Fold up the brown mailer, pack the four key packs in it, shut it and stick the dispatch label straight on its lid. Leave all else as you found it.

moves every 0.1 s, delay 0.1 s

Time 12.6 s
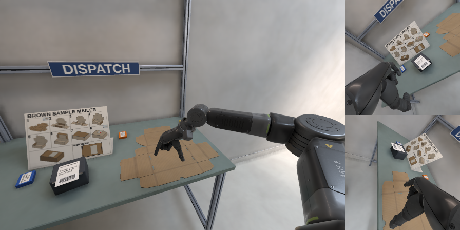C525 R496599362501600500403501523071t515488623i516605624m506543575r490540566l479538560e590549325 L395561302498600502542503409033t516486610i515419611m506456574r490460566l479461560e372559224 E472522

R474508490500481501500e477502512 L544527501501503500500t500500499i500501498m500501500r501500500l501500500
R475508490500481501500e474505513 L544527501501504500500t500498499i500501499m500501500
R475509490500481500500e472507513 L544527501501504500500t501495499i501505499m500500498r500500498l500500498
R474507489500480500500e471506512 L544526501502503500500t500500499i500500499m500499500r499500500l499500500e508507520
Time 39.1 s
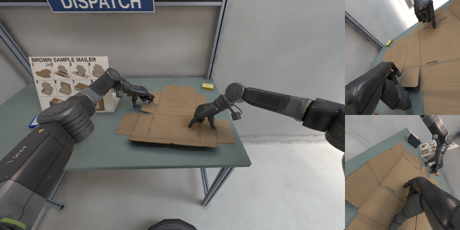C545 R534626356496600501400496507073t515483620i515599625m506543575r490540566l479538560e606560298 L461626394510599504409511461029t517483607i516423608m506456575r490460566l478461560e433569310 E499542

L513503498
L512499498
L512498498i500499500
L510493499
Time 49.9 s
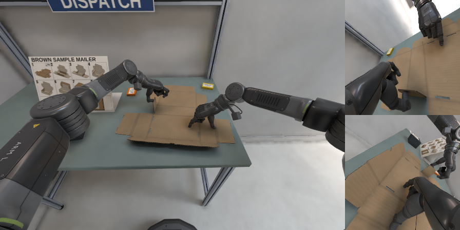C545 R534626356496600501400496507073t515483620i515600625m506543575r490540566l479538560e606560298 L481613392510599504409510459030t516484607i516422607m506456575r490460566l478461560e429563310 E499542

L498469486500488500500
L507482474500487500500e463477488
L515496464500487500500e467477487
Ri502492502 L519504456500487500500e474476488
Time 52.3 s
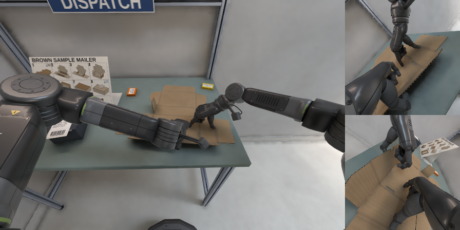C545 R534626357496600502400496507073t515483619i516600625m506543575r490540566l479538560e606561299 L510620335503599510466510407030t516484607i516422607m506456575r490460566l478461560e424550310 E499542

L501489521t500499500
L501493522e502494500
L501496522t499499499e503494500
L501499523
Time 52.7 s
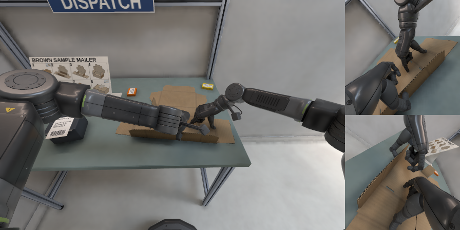C545 R534626357496600502400496507073t515483619i516600625m506543575r490540566l479538560e606561299 L511615343503599510466510407030t517485607i516422607m506456575r490460566l478461560e425547310 E499542

L501502523
L501507522
Ri502491502 L501509521t498498499
L500510518
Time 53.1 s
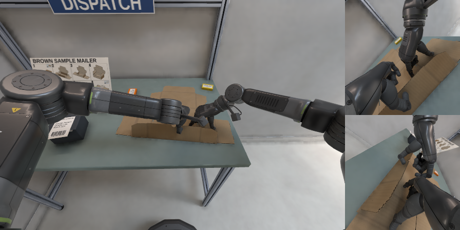C545 R534627357496600502400496507073t515483620i515600625m506543575r490540566l479538560e605561299 L512617352503599510466510407031t517485607i516422607m506456575r490460566l478461560e427549310 E499542

L500509513
L499507507
hold
hold
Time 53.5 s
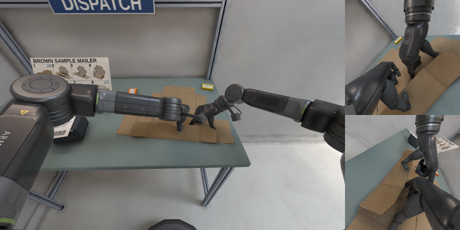C545 R534627357496600502400496507073t514483619i515600625m506543575r490540566l479538560e606561300 L512619357503599510466510407031t516485607i516422607m506456575r490460566l478461560e428551311 E499542

hold
hold
Ri504492502 Lt499497499
hold
Rt502501501
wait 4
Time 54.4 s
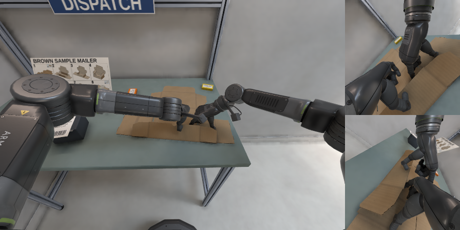C545 R534627357496600502400496507074t514483620i515600625m506543575r490540566l479538560e606561300 L512619357503599510466510407030t516484607i516422607m506456575r490460566l478461560e428551311 E499542

hold
Ri504492502
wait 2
Rt502502500 Lt499497499
Ri505492502
hold
Rt502501501
hold
Ri504491502 Lt499496499
Rt502501501
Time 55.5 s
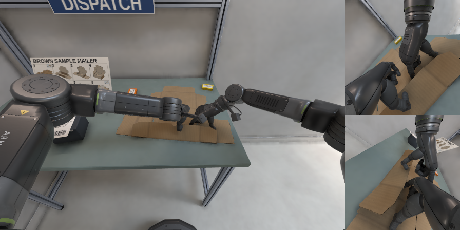C545 R534627357496600502400496508073t515483619i516600625m506543575r490540566l479538560e606561299 L512619357503599510466510407030t516484607i516422607m506456575r490460566l478461560e428551311 E499542

hold
hold
Lt498497499
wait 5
L499506507
L499508509
L499508508
hold
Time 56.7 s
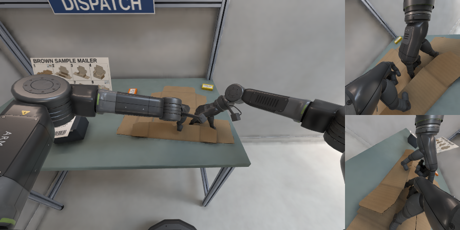C545 R534627358496600502400496508074t515483620i515600625m506543575r490540566l479538560e606561300 L513620358503599510466510407030t516484607i516422607m506456575r490460566l478461560e429551312 E499542

L498501500
L497494491e495493499
L497489481e493490498
L496489472e490490497
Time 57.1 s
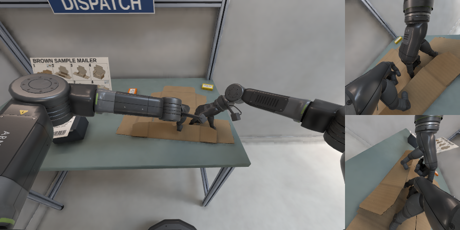C545 R534626357496600502400496507074t515483619i516600625m506543575r490540566l479538560e606561299 L512618355503599510466510407028t515483606i516422607m506456575r490460566l478461560e428549311 E499542

Rt500502500 L496493468e491492497
Ri502491502 L495502468t501500500
L496506472t501501500
Rt500501501 L497507478t501505503i499498503
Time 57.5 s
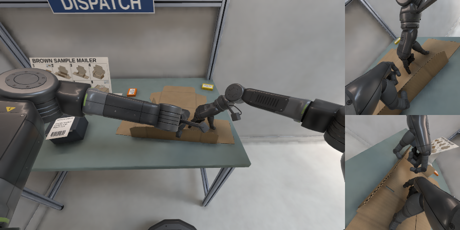C545 R534627357496600502400496507073t516483619i516600625m506543575r490540566l479538560e606561299 L511616342503599510466511407027t515481606i516422607m506456575r490460566l478461560e424548310 E499542

Ri502491502 L498494485t500510511i499493511
Rt500501501 L499479491t500512515i499491517
L499471494t500514514i500486513e498480497
Re496501504 L498472495t498517507i501488506e498479496
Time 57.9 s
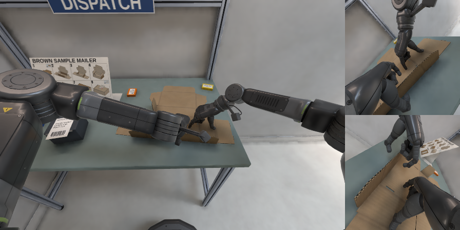C545 R534626357496600502400496507074t515483619i516600625m506543575r490540566l479538560e606561299 L510613336503599510466511407041t515491617i515414620m506456575r490460566l478461560e423546309 E499542

L499483497t501515501i500486499
Ri502491502 L499491500t501509499
L499501500t501506499
hold
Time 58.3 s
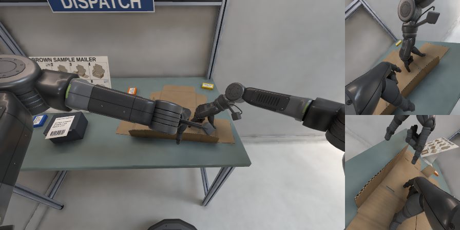C545 R534626357496600502400496507074t515483619i515600625m506543575r490540566l479538560e606560299 L510605334503599510466511407068t516509624i515396624m506456575r490460566l478461560e423540308 E499542

hold
hold
L499500501
L499500502
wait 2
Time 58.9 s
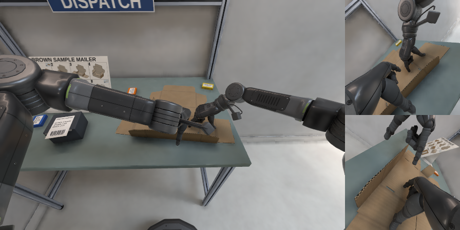C545 R534626356496600502400496507074t515483619i515600625m506543575r490540566l479538560e606560299 L510605334503599510466511407072t515513623i515395624m506456575r490460566l478461560e423540308 E499542

hold
hold
hold
hold
hold
hold
hold
hold
hold
hold
Ri503491502
hold
hold
hold
hold
Rt500502501
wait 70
L492494501501507498500
L485487501503514496500
L480485502504518495500
L479487502503518495500
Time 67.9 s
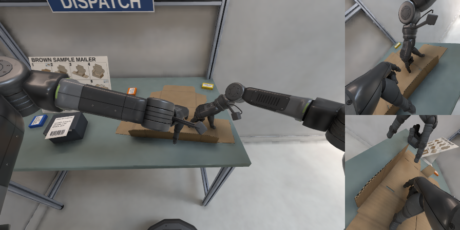C545 R533626356496600502400496507074t515483619i516600625m506543575r490540566l479538560e605560299 L507602335507599511457513411072t516513623i515395624m506456575r490460566l478461560e415540305 E499542

L478490502503518495500e460498478
L476493502503518495500
L474496501503519495500
L474497501503518496500
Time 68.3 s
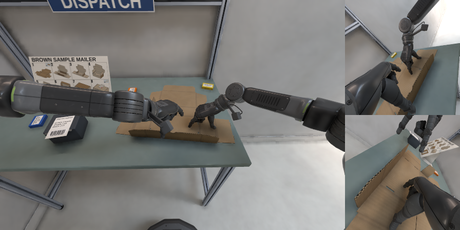C545 R534626356496600502400496507074t515483619i515600625m506543575r490540566l479538560e606560299 L499598335517598513436521426072t515513623i515395624m506456575r490460566l478461560e399539296 E499542

L477497502503517496500
L479498502502516496500
L481498503502514496500
L483497503503512497500
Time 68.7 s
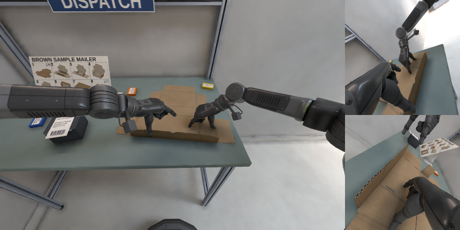C545 R534626357496600502400496507074t515483619i515600625m506543575r490540566l479538560e606560299 L489597335526596512421528445072t516513623i515395624m506456575r490460566l478461560e389537287 E499542

L485498502503511497500
L483499501502512497500e481542488
L479499502502515496500e482546487
L477499502503517496500e488540489
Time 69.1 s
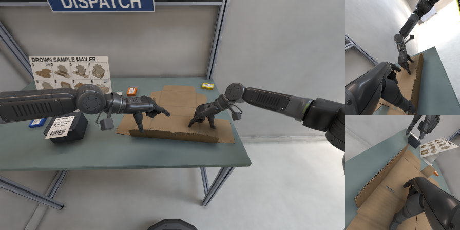C545 R534626357496600502400496507074t515483619i515600625m506543575r490540566l479538560e606560299 L483596336533594511415534460072t515513623i515395624m506456575r490460566l478461560e382545281 E499542

L478500502504519495500e494531493
Ri502492502 L482507502503517496500
Rt500502501 L486521502502511497500
L490532501501506498500
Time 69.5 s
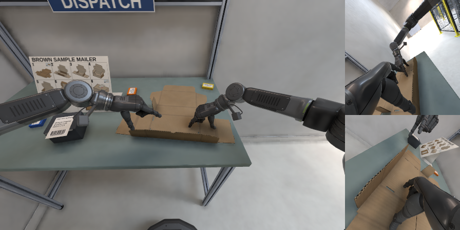C545 R534626357496600502400496507074t515483619i515600625m506543575r490540566l479538560e606560299 L474596336541591506410541484072t515513623i515395624m506456575r490460566l478461560e378559278 E499542

L495535501
L498527504
L498512515
L498500526e511499514
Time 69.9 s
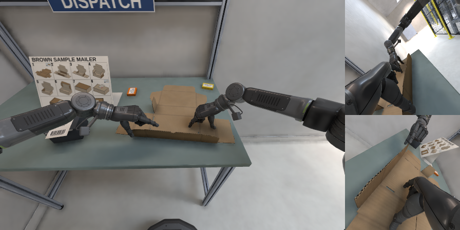C545 R534626356496600502400496507074t515483619i515600625m506543575r490540566l479538560e606560299 L471609337543590505410543490072t515513623i515395624m506456575r490460566l478461560e379567277 E499542

L503495530
L509495530t499500500
L515497527
L520497523t498498500
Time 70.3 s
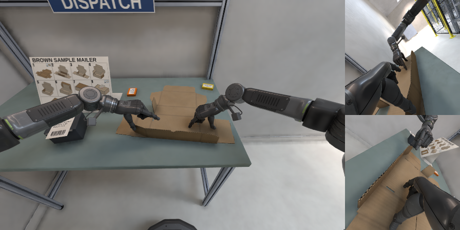C545 R534626357496600502400496507074t515483619i515600625m506543575r490540566l479538560e606560299 L473609349543590504410543489073t517514623i515395624m506456575r490460566l478461560e387568287 E499542

L525498517501503501500
Ri503492502 L529499509501506501500t497498501
L531500501500507500500e521499517
L531501494500506500500e517499513
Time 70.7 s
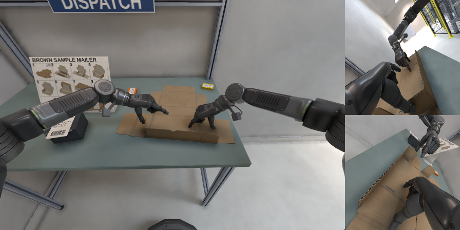C545 R534626357496600502400495507074t515483619i515600625m506543575r490540566l479538560e606560299 L484608355542591502409542495073t515513622i515395624m506456575r490460566l478461560e397568295 E499542

L528503487500506500500t499497501e513501509
L525504482500506500500e509503505
L519505479500506499500t500497501e504503502
L514505478500505499500
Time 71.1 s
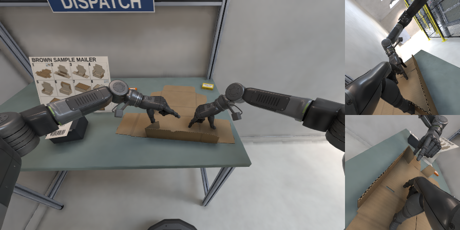C545 R534626356496600502400496507074t515483619i515600625m506543575r490540566l479538560e606560299 L494609350542591499409542502072t513512623i515395624m506456575r490460566l478461560e400569298 E499542

L509505480500504500500t502498500
L506505482500503500500
L503505486t502499500
Lt502500500
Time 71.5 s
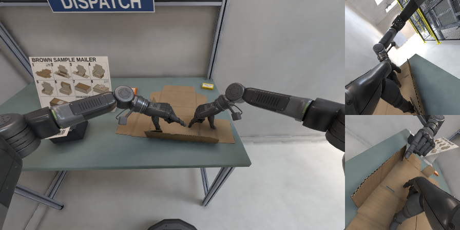C545 R534626356496600502400495507074t515483619i515600625m506543575r490540566l479538560e606560299 L499611341542591497410542508070t514511623i515395624m506456575r490460566l478461560e400570297 E499542

L497497509499499500500t502499500
L492493522500497500500t502498500
L483490530500494500500t502497501
L474490529500492500500e494493497
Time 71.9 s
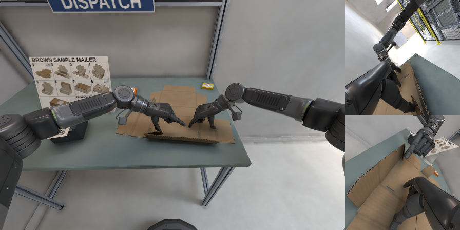C545 R534626357496600502400496507074t515483619i515600625m506543575r490540566l479538560e606560299 L498611344542591497409542506069t516509623i515395624m506456575r490460566l478461560e400570298 E499542

L467491523500491499500t500501501e486492492
L468494514500493500500t499503500
L480497506500496500500t499504499
hold
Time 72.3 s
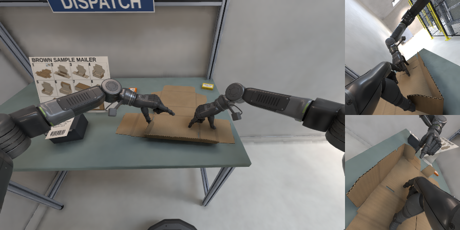C545 R534626356496600502400495507074t515483619i515600625m506543575r490540566l479538560e606560299 L486607353542591502409542496069t516510624i515395624m506456575r490460566l478461560e396567295 E499542

hold
hold
R501515496
hold
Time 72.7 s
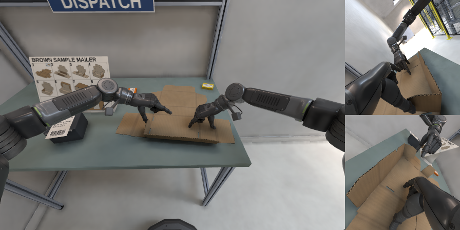C545 R534626356496600502400495507074t515483619i515600625m506543575r490540566l479538560e606560299 L484607354542591502410542495072t515513623i515395624m506456575r490460566l478461560e395567294 E499542

hold
hold
hold
hold
hold
hold
hold
hold
hold
hold
hold
hold
hold
hold
hold
hold
hold
hold
hold
hold
hold
hold
Rt501502501
hold
hold
hold
Ri502492502
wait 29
Le501507499
Le502515498
L501500500e502519497
Le503519498
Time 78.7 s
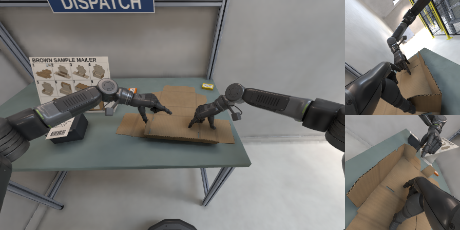C545 R534626357496600502400496507074t515483619i515600625m506543575r490540566l479538560e606560299 L484607354542591503410542495072t515513623i515395624m506456575r490460566l478461560e395571294 E499542

Le504519498
L499500501
hold
hold
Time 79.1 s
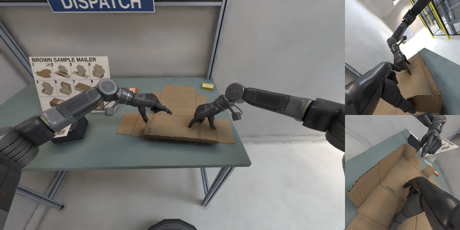C545 R534626356496600502400495507074t515483619i515600625m506543575r490540566l479538560e606560299 L484607354542591502410542495072t515513623i515395624m506456575r490460566l478461560e396577293 E499542

hold
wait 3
L500490500505500504500
L501479499510501508500
L501472498512501510500
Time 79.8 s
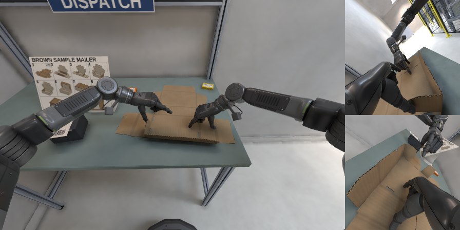C545 R534626356496600502400495507074t515483619i515600625m506543575r490540566l479538560e606560299 L484604354539592507408539497072t515513623i515395624m506456575r490460566l478461560e396576293 E499542

L501473498513501510500
L499477499514501510500
L495483499514502511500
L490492499514502511500
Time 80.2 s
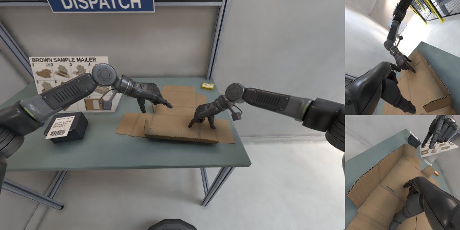C545 R534626357496600502400495507074t515483619i515600625m506543575r490540566l479538560e606560299 L483593354523594527403522506072t515512623i515395624m506456575r490460566l478461560e393564293 E499542

L487500499513501511500
Rt500502501 L483508499513501510500
L482512499512501509500
L488509500507501506500
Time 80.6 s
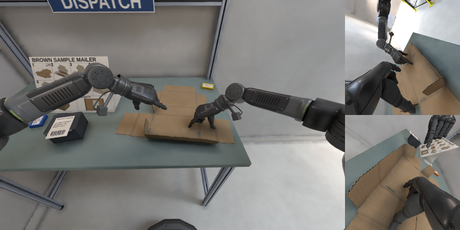C545 R534626357496600502400495507074t515483619i515600625m506543575r490540566l479538560e606560299 L477595354511590542401507510072t515512623i515395624m506456575r490460566l478461560e390562291 E499542

hold
Ri503492502 L499500501
L500500501500500500500
hold
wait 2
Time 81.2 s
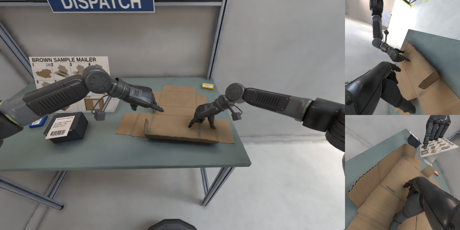C545 R534626357496600502400495507074t515483619i515600625m506543575r490540566l479538560e606560299 L475596354508588546401503511072t515512623i515395624m506456575r490460566l478461560e388562289 E499542

Rt501502501
Li501499500
Lm500500504r500500501
Li503500500m499497520r500501514l501502505
Li505500500m498476541r498489539l501500525
Li505500500m498452542r497454552l497476545
Lm499444526r497439538l492441537
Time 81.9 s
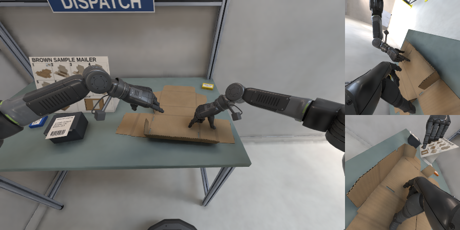C545 R534626357496600502400495507074t515483619i515600625m506543575r490540566l479538560e606560299 L475596354508588546401503511078t515512623i519394624m505443609r489456597l480463578e388562289 E499542

Lr500453514l493439514
Lm500482500r501475500l496462496
Lr500489498l500486495
Lm500498500
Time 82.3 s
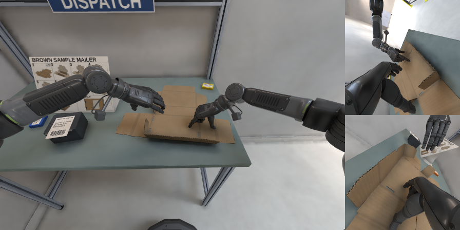C545 R534626357496600502400495507074t515483619i515600625m506543575r490540566l479538560e606560299 L475596354508588546401503511096t515513623i521394624m504395625r488397623l471398604e388562289 E499542

Ll500498499
Lr500499500l500498499
hold
hold
L500512500
